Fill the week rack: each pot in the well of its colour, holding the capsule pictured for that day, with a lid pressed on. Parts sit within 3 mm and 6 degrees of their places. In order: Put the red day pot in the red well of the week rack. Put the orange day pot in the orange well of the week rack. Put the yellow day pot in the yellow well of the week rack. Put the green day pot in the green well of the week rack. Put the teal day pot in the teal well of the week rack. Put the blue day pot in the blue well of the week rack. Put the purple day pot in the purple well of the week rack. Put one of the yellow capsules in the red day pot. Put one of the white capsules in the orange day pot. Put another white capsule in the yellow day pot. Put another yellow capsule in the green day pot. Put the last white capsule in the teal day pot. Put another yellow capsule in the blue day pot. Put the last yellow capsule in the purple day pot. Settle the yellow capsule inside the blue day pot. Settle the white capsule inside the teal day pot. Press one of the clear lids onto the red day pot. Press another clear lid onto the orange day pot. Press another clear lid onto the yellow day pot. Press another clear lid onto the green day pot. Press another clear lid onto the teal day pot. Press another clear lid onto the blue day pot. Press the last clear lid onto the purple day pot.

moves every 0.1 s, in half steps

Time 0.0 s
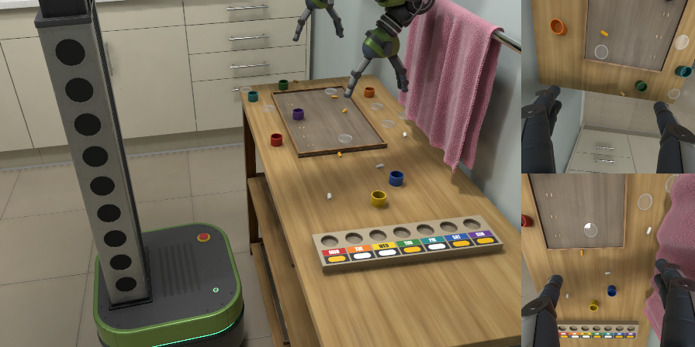C534 R564633545499600500597501525126t500425646i512574647m488574647e503547530 L537633653500600500403500476126t500575645i512426647m488426647e476547637

R496498500 L496498500
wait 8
Rt500501500i500499500m500499500 L494498499t500499500i500501500m500501500
R494502497502496498500t500509500i500491500m500491500 L486508498500500498500t500491500i500509500m500509500
R492508495504490496500t500512500i500488500m500488500 L474524499500498496500t500488500i500512500m500512500
R489514493507482493500t500511500i500489500m500489500 L456542497501498494500t500489500i500511500m500511500
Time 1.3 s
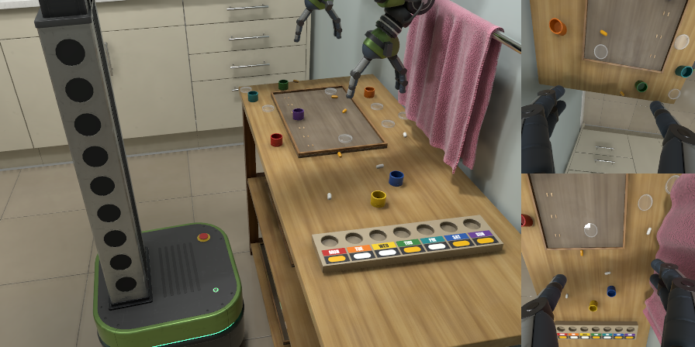C534 R564634545500600501596500526115t500433646i512565647m488565647e502547530 L536635653501600500403501476116t500567646i512434647m488434647e474548637

R485520492509474489500t500510499i500490499m500490499 L438560497503496492500t500489500i500511500m500511500
R477526489511466487500t500511500i500489500m500489500 L416574493503496490500t500489500i500511500m500511500
R471526489514460485500t500511500i500489500m500489500 L396584491503496490500t500489500i500511500m500511500
R464526484514454485500t500512500i500488500m500488500 L379584487503496488500t500489500i500511500m500511500
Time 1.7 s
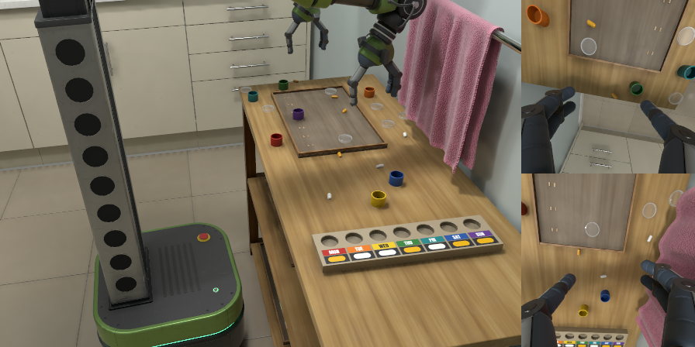C534 R562638544505600507591493541089t500446646i512552647m488552647e495554528 L526645652505600501404505474089t500554646i512448647m488448647e462558635

R458522481512452483500t500511497i500489496m500489496 L369578483503494488500t500489500i500511500m500511500
R450516478510450485500t500511492i500489491m500489491 L359568480504494486500t500489500i500511500m500511500
R442510475508450485500t500513485i500487485m500487485 L356556476504494486500t500489500i500511500m500511500
R437504473506450487500t500510492i500494496m500494496 L350542473504494486500t500497500i500502500m500502500
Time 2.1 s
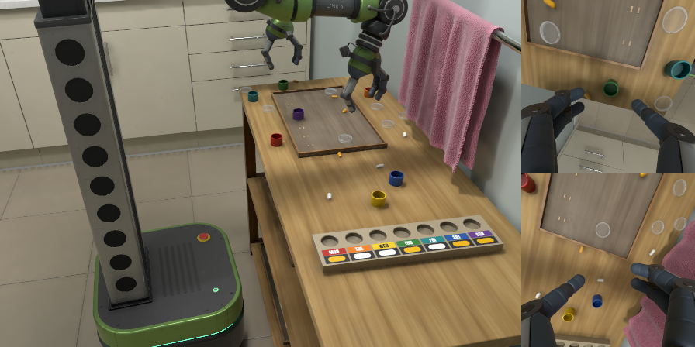C534 R556641542510598515577483562057t500462638i512536638m488536638e481563524 L506656650511599503405512471063t500540646i512460647m488460647e439570629

R431498470505450489500t500512497i500493499m500493499 L348530469506494487500t500485497i500511498m500511498
R425490468503450490500t500502496i500498496m500498496 L347514467506494487500t500498500i500502500m500502500
R420484463501450492500t500506496i500494496m500494496 L347502465506494487500t500485497i500512498m500512498
R414478460497448492500t500496497i500502497m500502497 L349488463503496488500t500502501i500501501m500501501
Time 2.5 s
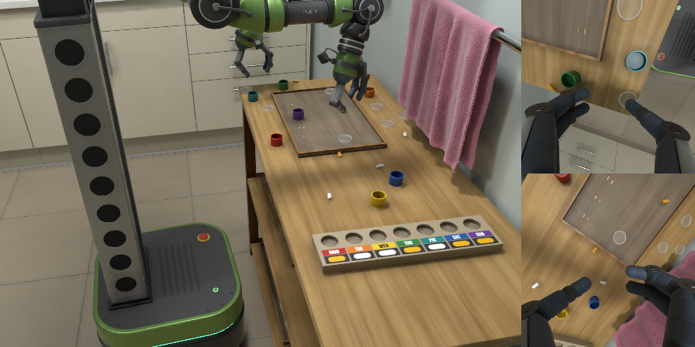C534 R545640537511597520557477579042t500470631i512530633m488530633e465570520 L484660645518598506407519469047t500532645i512467646m488467646e412574621

R408472458495448493500t500502497i500498497m500498497 L349476461503496488500
R402466455493448493500t500497499i500501498m500501498 L354462460503494488500i500497501m500497501
R399458451492448495500i500501498 L358450460505494489500
R395450446490450497500 L365436461505494489500
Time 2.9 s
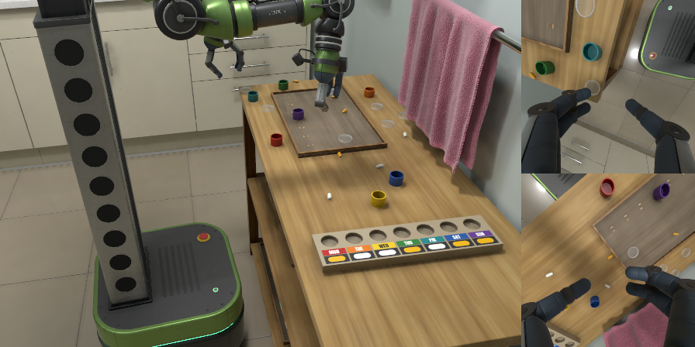C534 R531635530509598520532478592044t500469630i512530631m488530631e448573516 L461655639524597508409526466049t500534646i512468647m488468647e387570612

R392442444488450499500t500499500 L371428462505494489500
R390434441486450498500 L387424465505496489500
R386430439484452500500 L405426469503496490500
R384424437482454502500 L426436476503496492500
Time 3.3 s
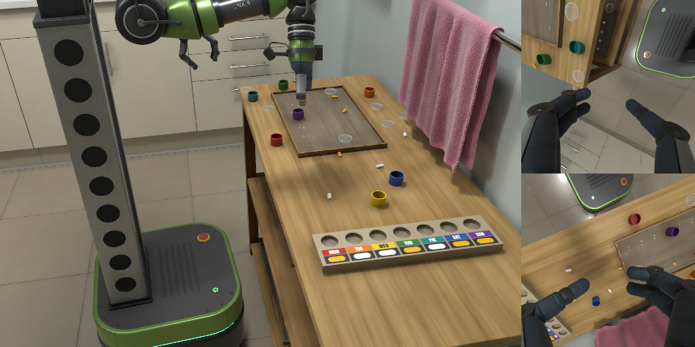C534 R517627523506598517510483598046t500468630i512531630m488530631e429573512 L445646635529595511412531465049t500534646i512467647m488467647e366561603

R386420439481456504500 L446450480503498494500
R398422444481460504500 L467468488502498496500
R413430450483466504500
R432442460486474502500
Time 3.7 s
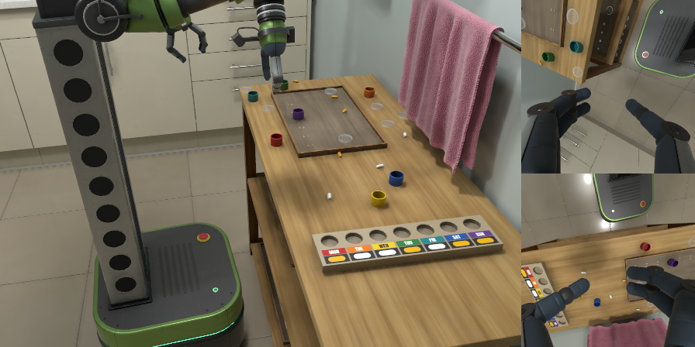C534 R498614512502600507485493599046t500468630i512531630m488530631e412570508 L437638632532594513413535464049t500534646i512467647m488467647e358555599

R451456470488482503500
R470472483
R485484490
hold
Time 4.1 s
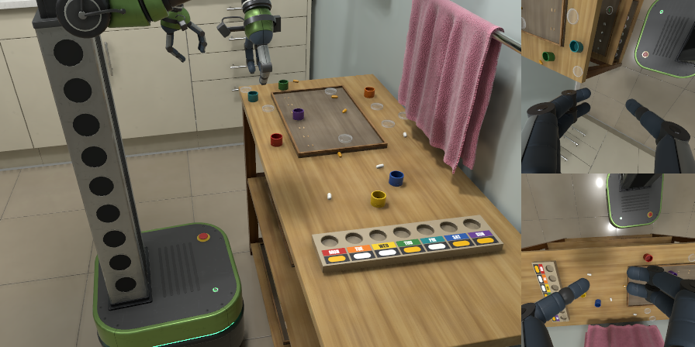C534 R492609508500600502478498597046t500468630i512531630m488530631e405568507 L436638632532594513413535464049t500534646i512467647m488467647e358554599

hold
hold
hold
B500500503
B498498511
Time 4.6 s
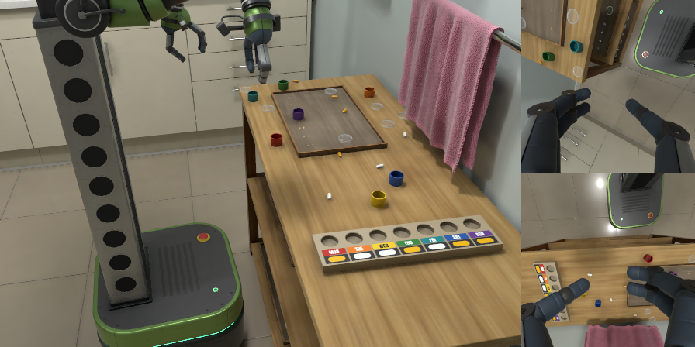C534 R492608508500600502477498597046t500468630i512531630m488530631e405568507 L436638632532594513413535464049t500534646i512467647m488467647e358554599

B496496523
B494494537
B493493549
B491491559
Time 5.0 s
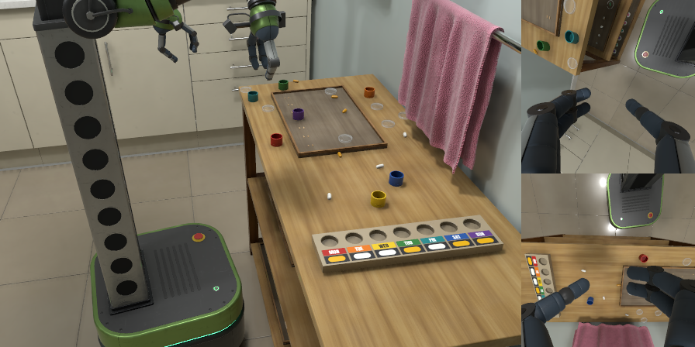C534 R495608514500600502468498595046t500468630i512531630m488530631e409568505 L428638632530594516417534456049t500534646i512467647m488467647e353554592

B490489567
B489487574
B489487579
B488487581
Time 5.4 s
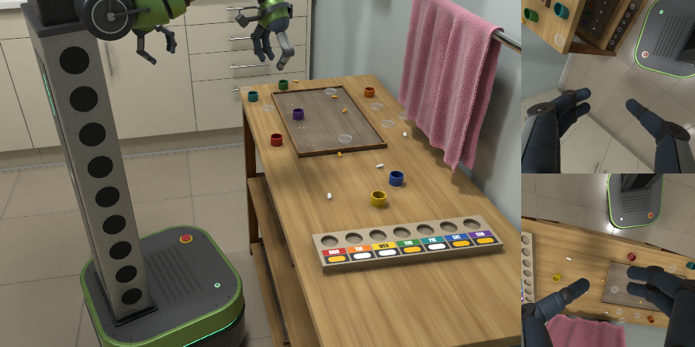C534 R500608528499600502450498586046t500468630i512531630m488530631e418568501 L411638629527594522428535440049t500534646i512467647m488467647e346554575

B488487582
B488486580
B489487576
B490489570
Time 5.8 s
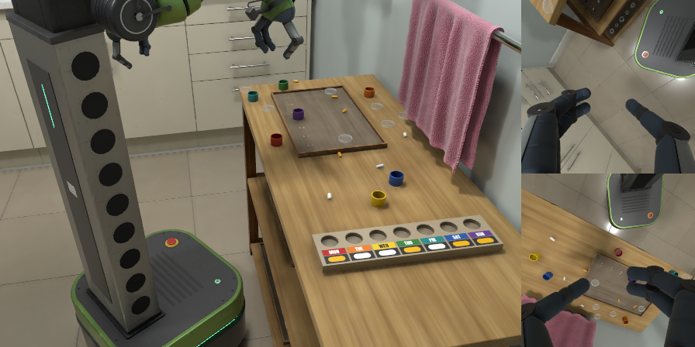C534 R503608543499600502431498573046t500468630i512531630m488530631e429568498 L393638622521594528443535425049t500534646i512467647m488467647e341554554

B491490563
B492491553
B493493541
B495496529
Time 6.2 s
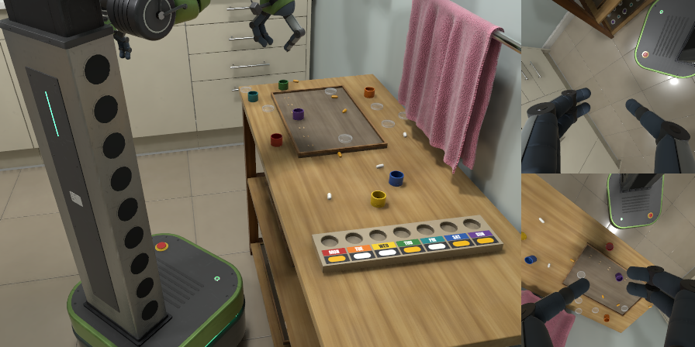C534 R502608553499600502422498562046t500468630i512531630m488530631e436568498 L382638615517594530455535418049t500534646i512467647m488467647e341554540

B498498516
hold
hold
hold
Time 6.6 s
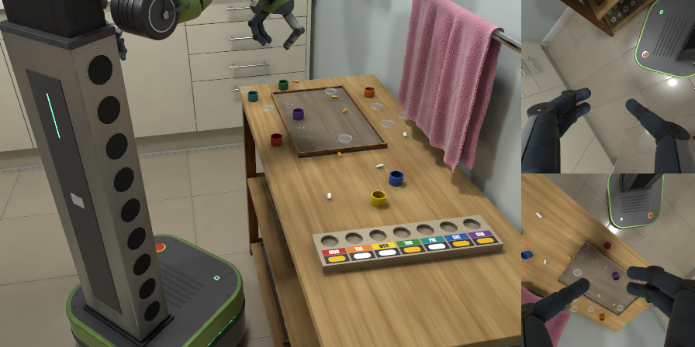C534 R502608556499600502419498559046t500468630i512531630m488530631e438568499 L379638613515594531458535416049t500534646i512467647m488467647e341554538

hold
hold
hold
R500502500 L500502500
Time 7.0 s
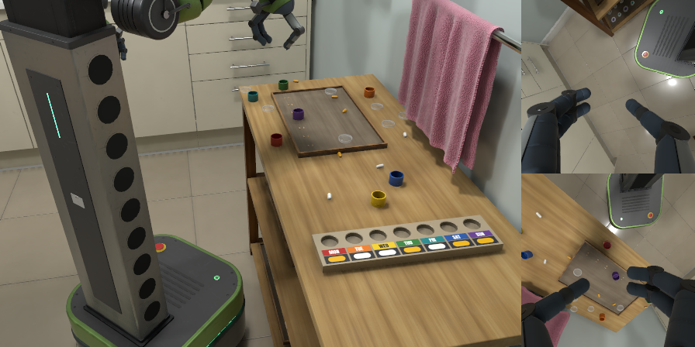C534 R502608557499600502419498559046t500468630i512531630m488530631e437568499 L379638614515594531458535416049t500534646i512467647m488467647e341554538

R500508500e500508500 L500508500e500508500
R500520500e500520500 L500520500e500520500
R500532500e500534500 L500532500e500534500
R500546500e500546500 L500546500e500546500
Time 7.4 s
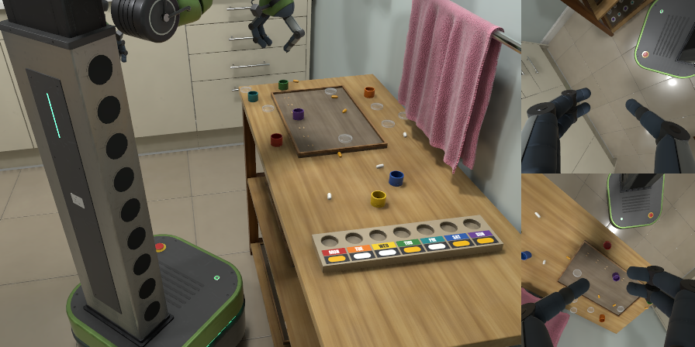C534 R502611556499600502419498559046t500468630i512531630m488530631e437570499 L379640614515594531458534416049t500534646i512467647m488467647e341557538

R500556500e500554500 L500556500e501554501
R500568500e499558499 L500568500e503560503
R500570500e499558499 L500570500e501562501
R500568500e499560499 L500568500e501562501
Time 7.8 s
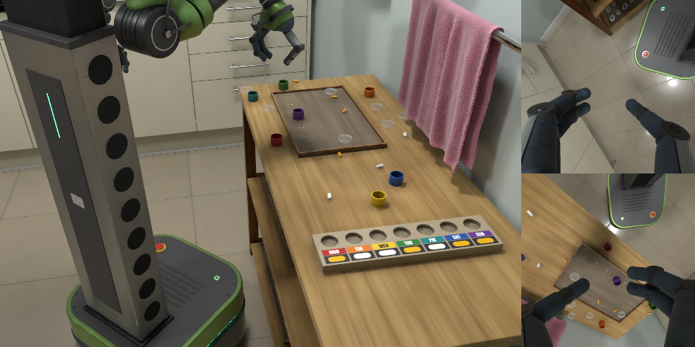C534 R502619556499600502419498559046t500468630i512531630m488530631e437578499 L380648613515594531458535416049t500534646i512467647m488467647e342565538

R500562500e500560500 L500562500e500560500
R500560500e500560500 L500560500e500560500
R500560500e500560500 L500560500e500560500
R500558500e500560500 L500558500e500560500
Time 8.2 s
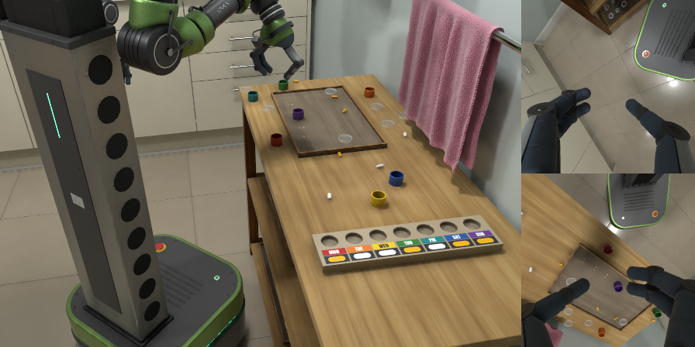C534 R502630556499600502419498559046t500468630i512531630m488530631e437587499 L380659614515594531458535416049t500534646i512467647m488467647e342574538

R499560501e500560500 L500560500e500560500
R499558501e500560500 L500558500e500560500
R499560501e500560500 L500560500e500560500
R500560500e500560500 L500560500e500560500
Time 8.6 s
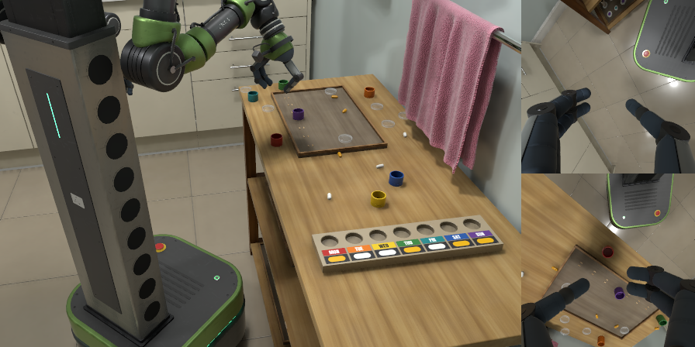C534 R502638557499600502419498559046t500468630i512531630m488530631e437596498 L380667614515594531458535416049t500534646i512467647m488467647e342583538

R500558500e500560500 L500558500e500560500
R500558500e500560500 L500560500e500560500
R500558500e500560500 L500558500e500560500
R500558500e500560500 L500560500e501560499
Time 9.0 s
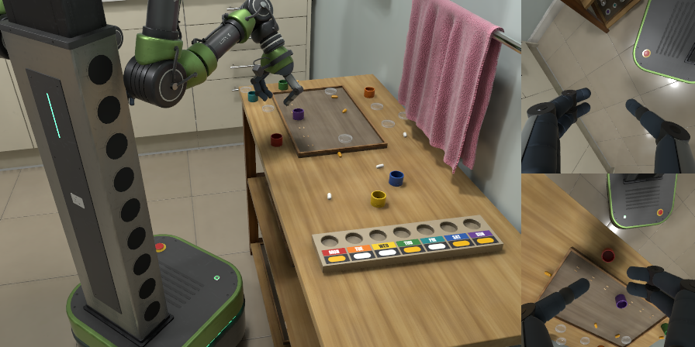C534 R502647557499600502419498559046t500468630i512531630m488530631e437605499 L380676614515594531458535416049t500534646i512467647m488467647e342592538

R500560500e500560500 L500560500e501560499
R500560500e500560500 L500560500e501560499
R500560500e500560500 L500558500e500560500
R500560500e500560500 L500560500e500560500
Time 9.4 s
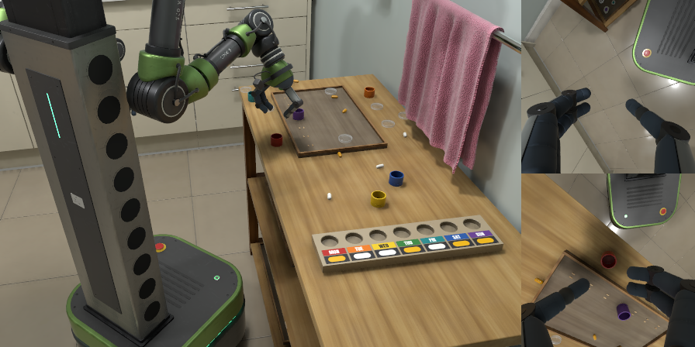C534 R502657557499600502419498559046t500468630i512531630m488530631e437614499 L380686614515594531458535416049t500534646i512467647m488467647e342601538

R500560500e500560500 L500558500e500560500
R500556500e500560500 L500556500e499558499
R500546500e501560501 L500546500e500556497
R500534500e501548501 L500534500e499544496
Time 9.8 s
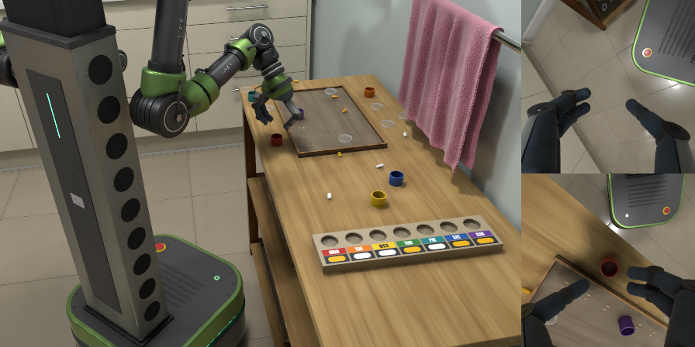C534 R502665556499600502419498559046t500468630i512531630m488530631e437623499 L380695614515594531458535416049t500534646i512467647m488467647e341610538

R500520500e501532501 L500522500
hold
hold
hold
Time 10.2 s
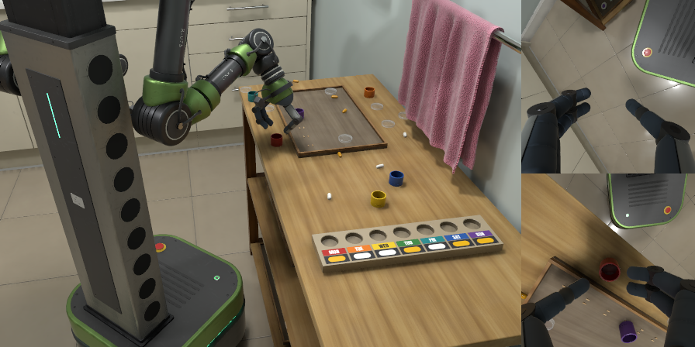C534 R502668556499600502419498559046t500468630i512531630m488530631e437627499 L380697613515594531458535416049t500534646i512467647m488467647e341614538

hold
hold
E495500
E474499
E441498
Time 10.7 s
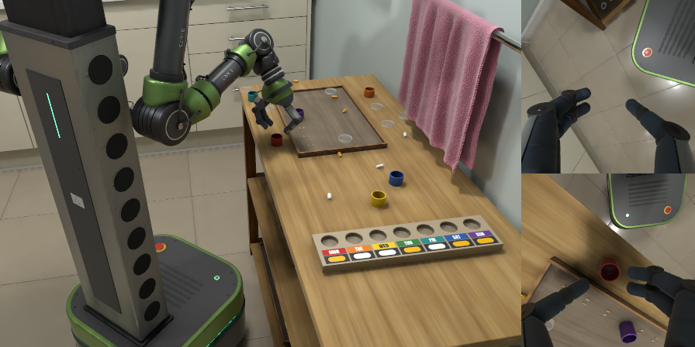C534 R502668556499600502419498559046t500468630i512531630m488530631e437627499 L380698614515594531458535416049t500534646i512467647m488467647e341614538

E408497
E386496
E383496
E401497
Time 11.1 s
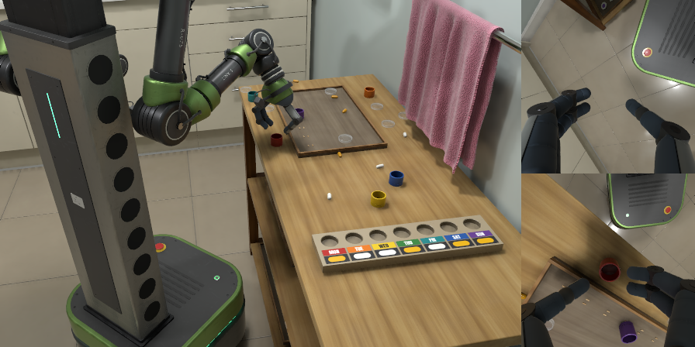C534 R502668556499600502419498559046t500468630i512531630m488530631e437627499 L380698614515594531458535416049t500534646i512467647m488467647e341614538

E434498
hold
hold
hold
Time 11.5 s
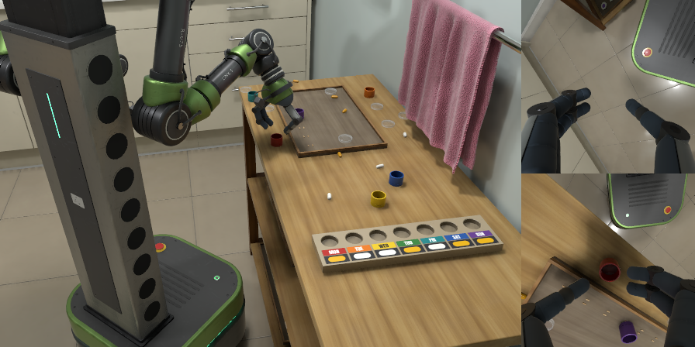C534 R502668556499600502419498559046t500468630i512531630m488530631e437627499 L380698614515594531458535416049t500534646i512467647m488467647e341614538

hold
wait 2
R500518502
R501536504
R499546504500500502500
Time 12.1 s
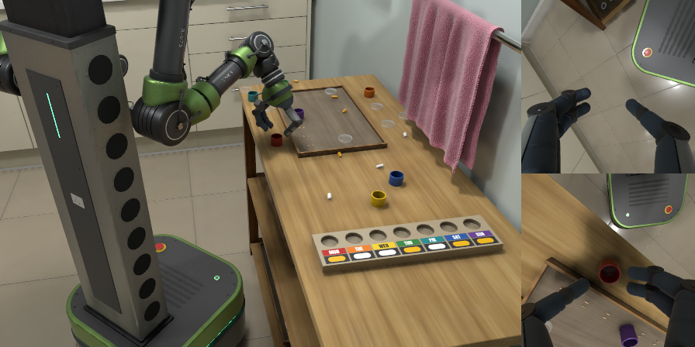C534 R502671557499600501419498559046t500468630i512531630m488530631e437627499 L380698613515594531458535416049t500534646i512467647m488467647e341614538

R500544502
R500532502
R500522500
R500512500
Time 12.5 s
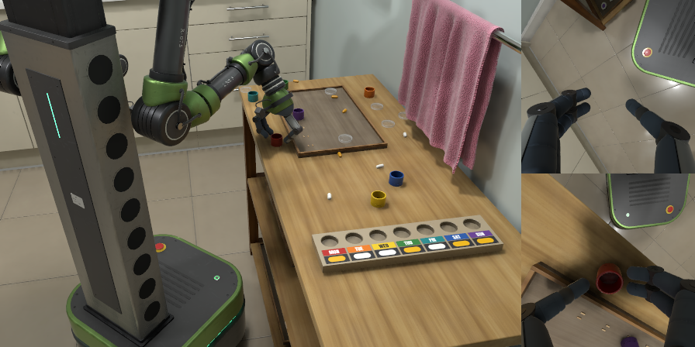C534 R502676557498600501419497559046t500468630i512531630m488530631e437627499 L380698614515594531458535416049t500534646i512467647m488467647e341614538

hold
hold
Rt500504500i500496500m500495500
Rt500505500i500495500
Rt500505500i500495500m500495500
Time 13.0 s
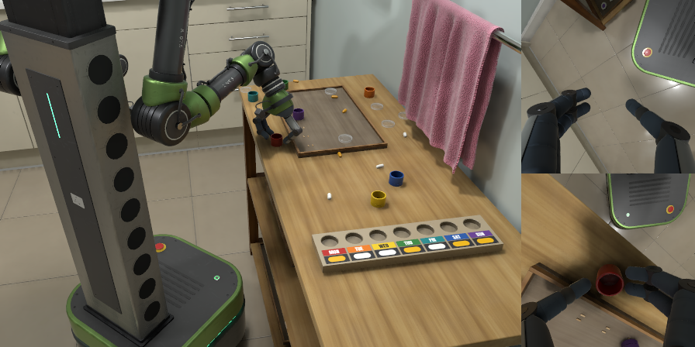C534 R502676557498600501419497559042t500470630i512529630m488528631e437627498 L380698614515594531458535416049t500534646i512467647m488467647e341614538

Rt500505500i500495500m500495500
Rt500505500i500495500m500495500
Rt500505500i500495500m500495500
Rt500505500i500495500m500495500
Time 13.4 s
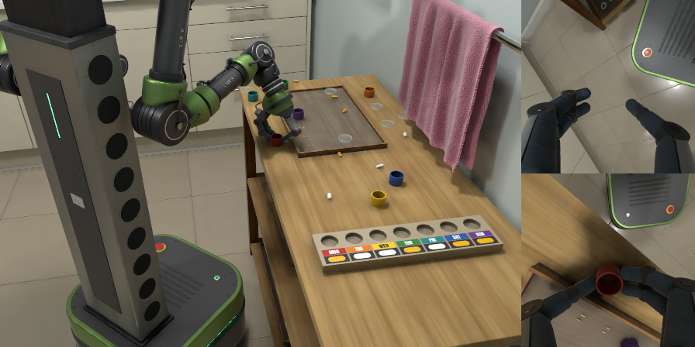C534 R502676557498600501419497559030t500476630i512523630m488522631e437627498 L380698614515594531458535416049t500534646i512467647m488467647e341614538

Rt500501500i500495500m500497500
Rt500502499i500499500m500499499
Rt500504498i500499499m500497498
Rt500507496i500497498m500496497
Rm500496498
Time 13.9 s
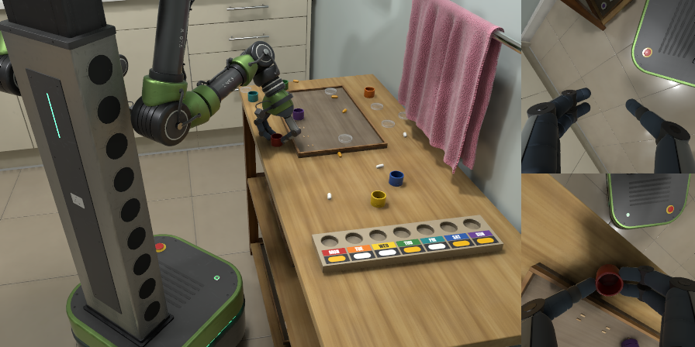C534 R502676557498600501419497559026t500478629i512521630m488521631e437627498 L380698614515594531458535416049t500534646i512467647m488467647e341614538

Ri500496498m500495498
R500496500t500505498
R500490500
R502480498
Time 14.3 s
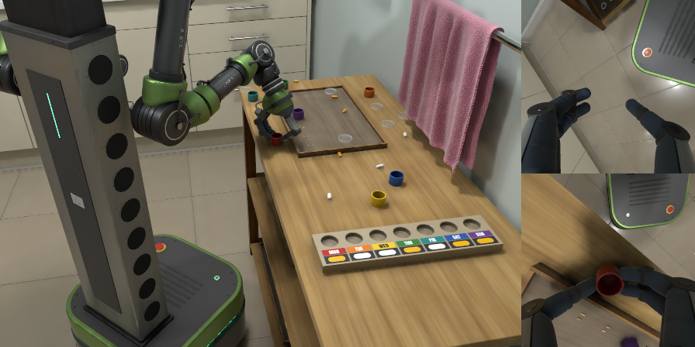C534 R502676557498600502419497559025t500479629i512521630m488521631e437627498 L380698614515594531458535416049t500534646i512467647m488467647e341614538

R505472495500502500500
R518466487500506500500
R534464475500510500500
R557462461500516500500
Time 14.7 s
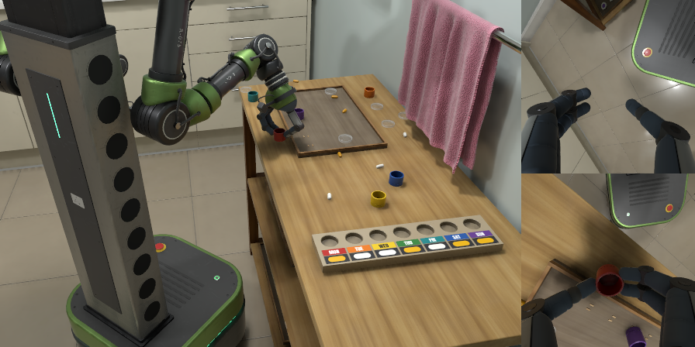C534 R505671555498600502421497562025t500479629i512521630m488521631e436628500 L380698613515594531458535416049t500534646i512467647m488467647e341614538

R576464446498520500500
R589468425498526500500
R593472404498528500500
R582478384498532498500
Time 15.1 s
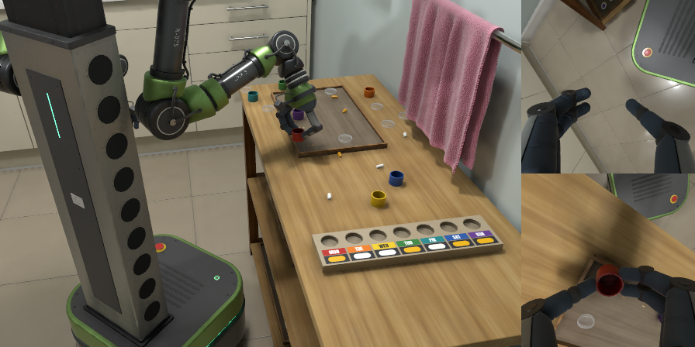C534 R516666546498600502428497570025t500479629i512521630m488521631e435630511 L380698614515594531458535416049t500534646i512467647m488467647e341614538

R566484367498534498500
R548488356498534498500
R535492350498534500500
R523494348498532500500
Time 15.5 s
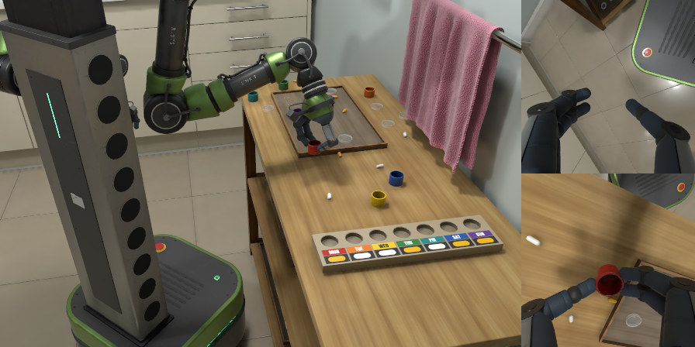C534 R526664522498600503443497582025t500479629i512521630m488521631e435631521 L380698613515594531458535416049t500534646i512467647m488467647e341614538

R515494346498530500500
R507496345496528499500
R503496344496526499500
R503498344496524499500
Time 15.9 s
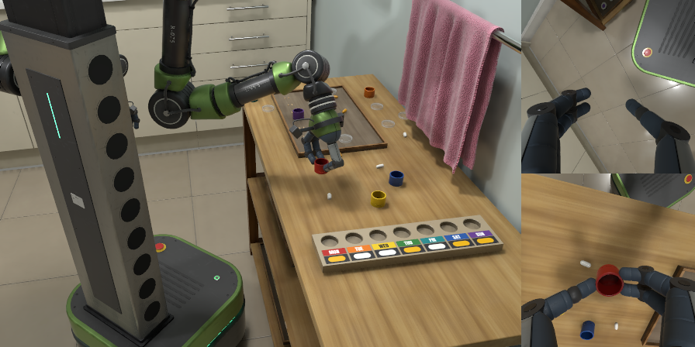C534 R527663499498600503456497590025t500479629i512521630m488521631e439632528 L380698614515594531458535416049t500534646i512467647m488467647e341614538

R501500346498522500500
R501500346498518500500
R499502346498516500500
R499502346498512500500
